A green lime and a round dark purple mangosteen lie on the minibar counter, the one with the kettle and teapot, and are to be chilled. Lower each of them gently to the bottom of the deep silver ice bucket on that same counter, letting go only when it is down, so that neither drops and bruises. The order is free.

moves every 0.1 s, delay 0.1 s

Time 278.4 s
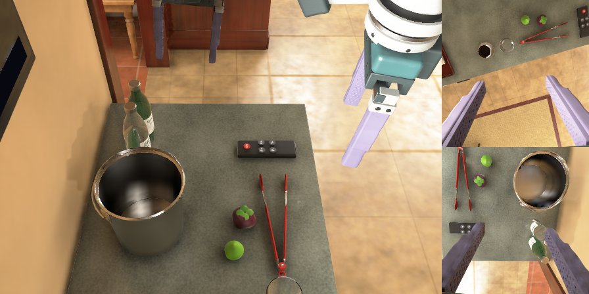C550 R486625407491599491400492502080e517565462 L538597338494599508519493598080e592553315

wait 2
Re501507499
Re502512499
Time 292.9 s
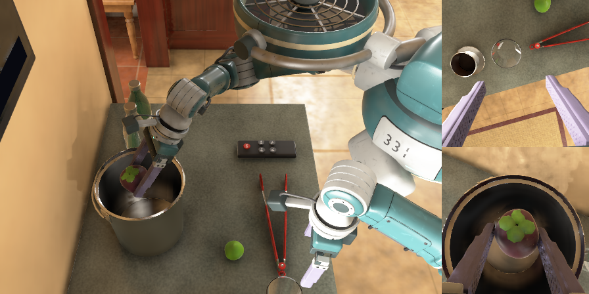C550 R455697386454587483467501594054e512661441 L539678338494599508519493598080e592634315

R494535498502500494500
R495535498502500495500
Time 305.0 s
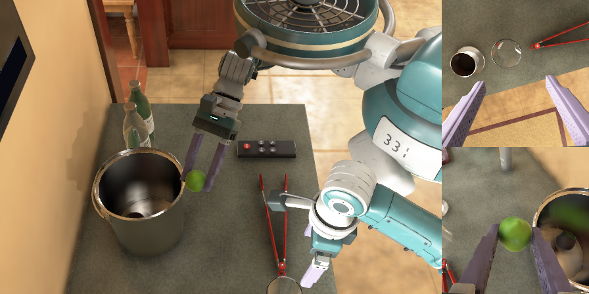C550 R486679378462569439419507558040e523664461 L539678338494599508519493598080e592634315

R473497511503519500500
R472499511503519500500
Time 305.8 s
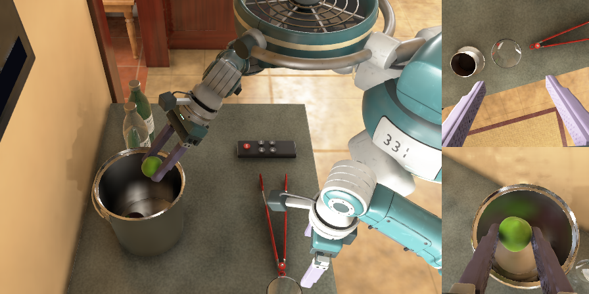C550 R464680387439574471458501591040e516660451 L538678338494599508519493598080e592634315

R489505505501507500500
R494503502501504500500
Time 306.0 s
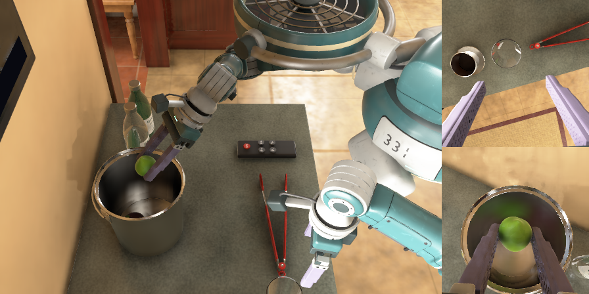C550 R461681388437574476464500593040e515661450 L539678338494599508519493598080e592634315

hold
R500500500
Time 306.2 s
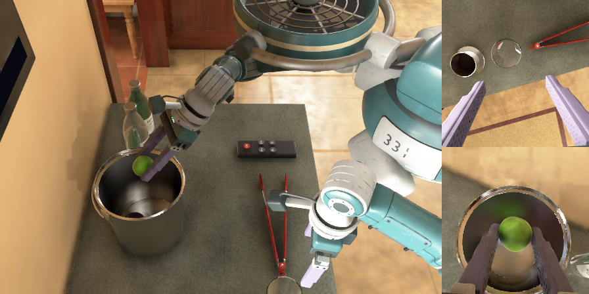C550 R461681388437574477465499594040e515661449 L539678338494599508519493598080e592634315

hold
hold
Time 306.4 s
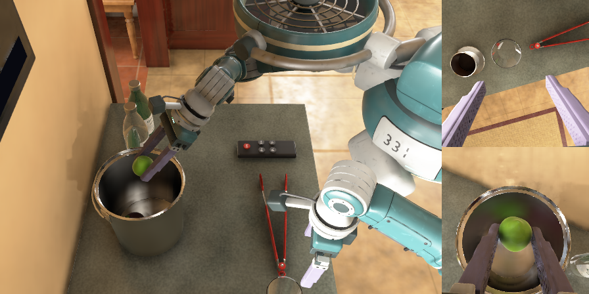C550 R461681388437574477465499594040e515661449 L539678338494599508519493598080e592634315

R499503499501500497500
R498507499502500493500
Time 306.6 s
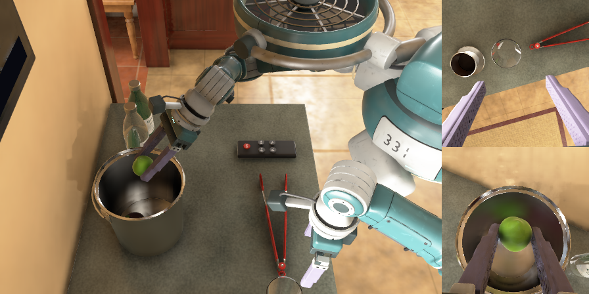C550 R461682388438575477465499594040e515661449 L539678338494599508519493598080e592634315

R497513498503500489500
R496519497504499485500
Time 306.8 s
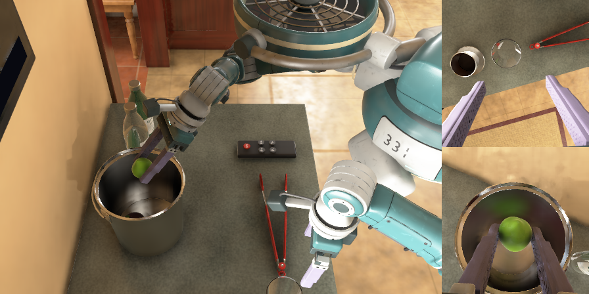C550 R460685388446582479465501594040e514661446 L539678338494599508519493598080e592634315

R497527497505499483500
R498533497506499482500
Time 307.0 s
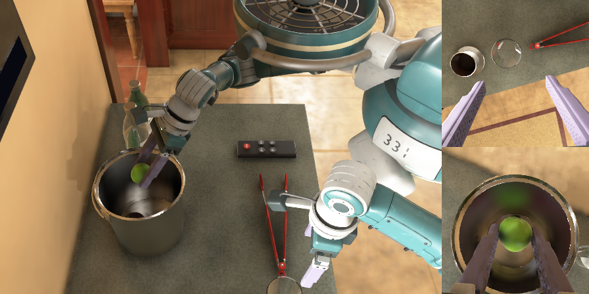C550 R459689387455587482464501593040e512661441 L538678338494599508518493598080e592634315

R499537498505500484500
R500540498504500485500
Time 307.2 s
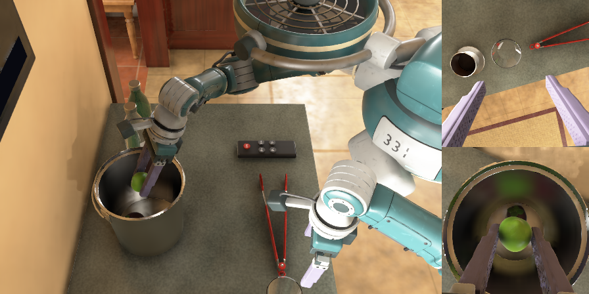C550 R459697387466593485464502593040e511661436 L538678338494599508519493598080e592634315

R502541500504500487500
R504539501504499489500
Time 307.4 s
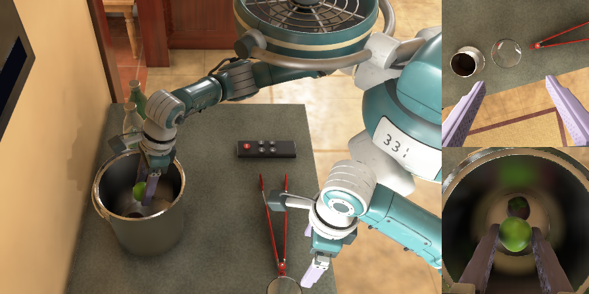C550 R459706386476596488464503593040e511662432 L539678338494599508519493598080e592634315

R505537502503499491500
R506536502503500491500
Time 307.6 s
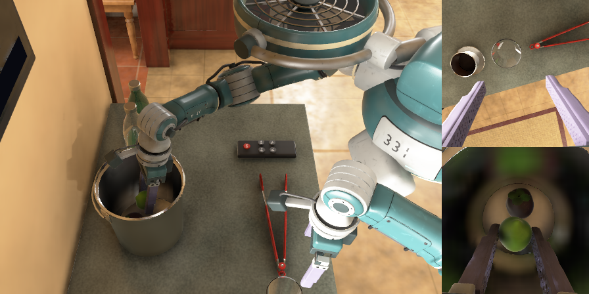C550 R461714387483598490464503593040e512663430 L539678338494599508519493598080e592634315

R508535502503500492500
R509533503502500493500
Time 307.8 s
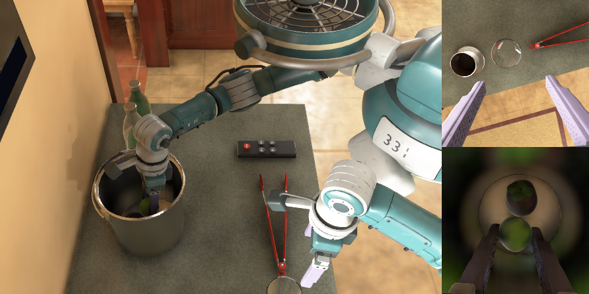C550 R462721387490599492464504593040e512664426 L538678338494599508519493598080e592634315

R508528504502500494500
R506522503502500495500
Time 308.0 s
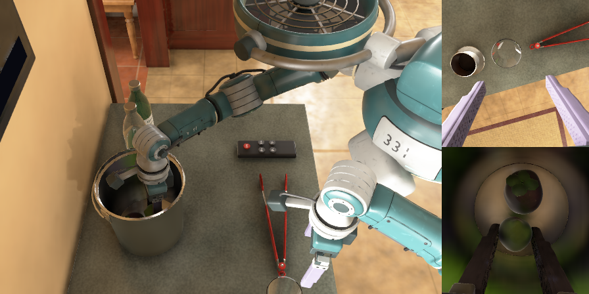C550 R464727388494600493464504593040e513665424 L539678338494599508519493598080e592634315

R504515502501500497500
R503510502501500498500
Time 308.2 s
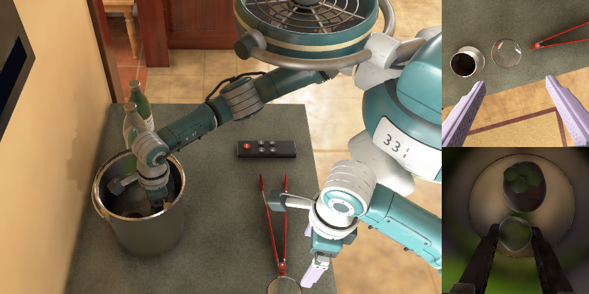C550 R465731388497600494464504593040e513665423 L539678338494599508519493598080e592634315

R501505501
R500501500500500499500
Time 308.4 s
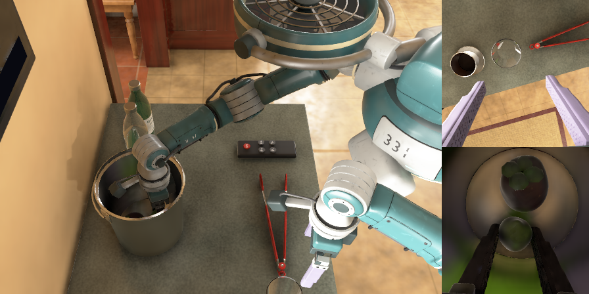C550 R465732389498600495464504593040e513665422 L539678338494599508519493598080e592634315

R500500500
hold
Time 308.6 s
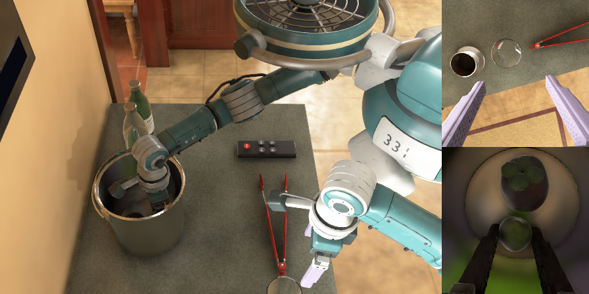C550 R465732389498600494464505593040e513665421 L539678338494599508519493598080e592634315

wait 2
R500501500
R500503500
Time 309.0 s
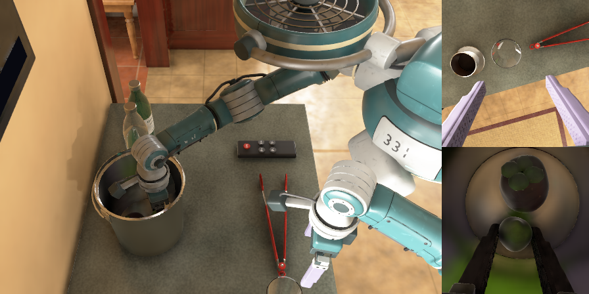C550 R465732389498600494464505593040e513665421 L539678338494599508519493598080e592634315

R500504500
R499503500
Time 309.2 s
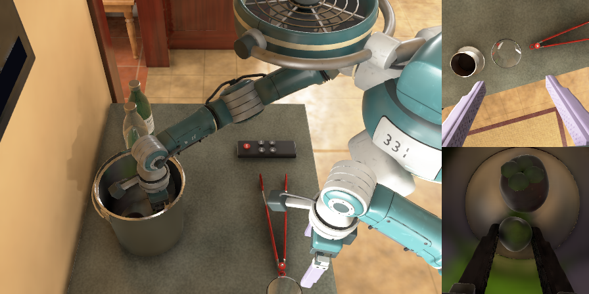C550 R465733389499600494464505593040e513665421 L539678338494599508519493598080e592634315

R500500500
hold
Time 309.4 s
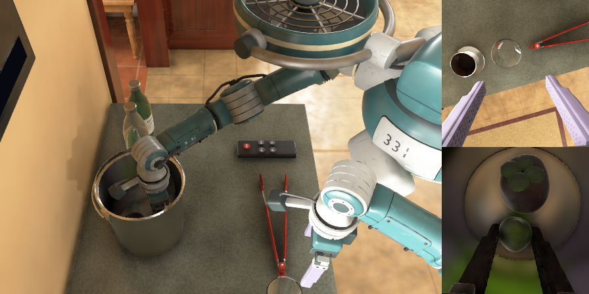C550 R465733389499600494464505593040e513665421 L538678338494599508519493598080e592634315

hold
hold
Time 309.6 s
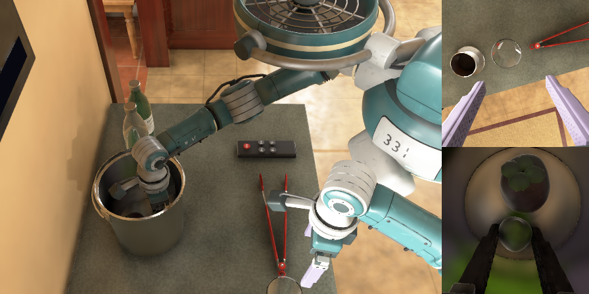C550 R465733389498600494464505593040e513665421 L538678338494599508519493598080e592634315

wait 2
R499500500500500500515
R499500500500500500513
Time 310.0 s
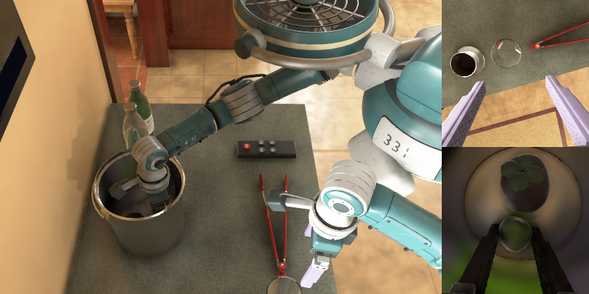C550 R465733389499600494464505593040e513665421 L539678338494599508519493598080e592634315

hold
hold
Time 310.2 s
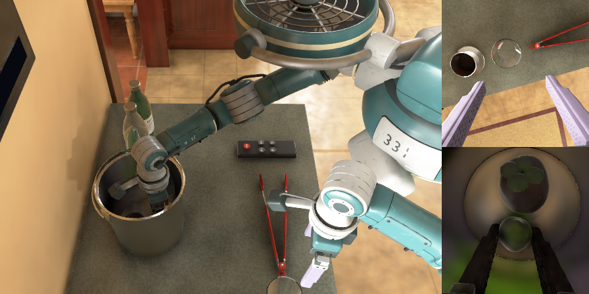C550 R465733389498600494464505593046e513665421 L539678338494599508519493598080e592634315

hold
hold
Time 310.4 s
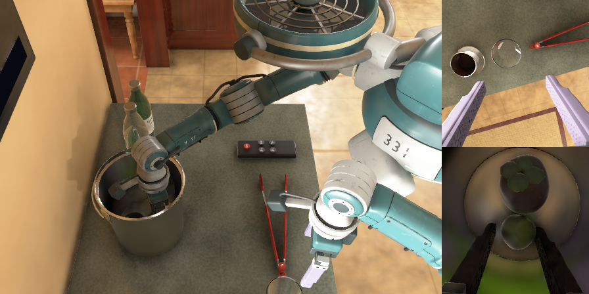C550 R465733389498600494464505593053e513665421 L539678338494599508519493598080e592634315

R500499500
R499494499500500502500
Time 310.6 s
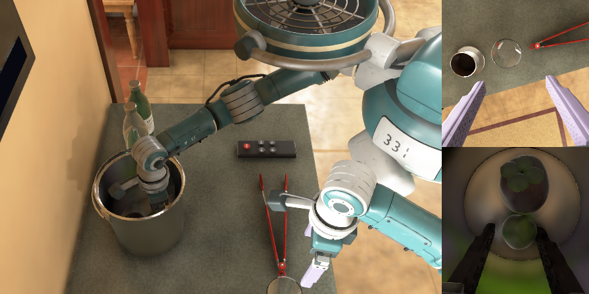C550 R465733389498600494464505593053e513665421 L539678338494599508519493598080e592634315

R497487498499501504500
R494478497499501505500
